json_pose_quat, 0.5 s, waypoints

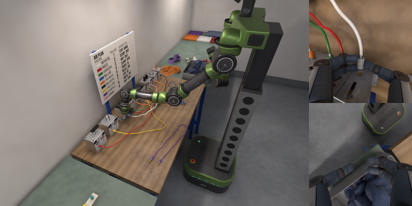R 161 -522 103, -14 10 -99, 57 82 0, 27, tips 0 -22 129, 12 21 131, -12 21 130. L 678 342 35, 3 -34 -94, 5 94 -34, 9, tips 0 13 128, 12 -13 130, -12 -12 129. Base. Camera 49 1179 969, 34 -71 -62, -91 -41 -3
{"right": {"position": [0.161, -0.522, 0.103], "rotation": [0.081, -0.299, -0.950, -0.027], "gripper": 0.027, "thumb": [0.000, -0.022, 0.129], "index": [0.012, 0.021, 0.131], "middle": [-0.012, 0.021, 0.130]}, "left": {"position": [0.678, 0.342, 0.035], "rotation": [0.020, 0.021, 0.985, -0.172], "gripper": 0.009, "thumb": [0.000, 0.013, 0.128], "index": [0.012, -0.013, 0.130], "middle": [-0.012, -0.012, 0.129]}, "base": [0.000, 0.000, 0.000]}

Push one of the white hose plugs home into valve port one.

{"right": {"position": [0.161, -0.521, 0.103], "rotation": [0.080, -0.299, -0.951, -0.027], "middle": [-0.012, 0.022, 0.130]}, "left": {"position": [0.683, 0.342, 0.035], "rotation": [0.018, 0.022, 0.985, -0.172], "gripper": 0.000, "thumb": [0.000, 0.002, 0.122], "index": [0.012, -0.004, 0.125], "middle": [-0.012, -0.004, 0.125]}, "base": [0.000, 0.001, 0.000]}
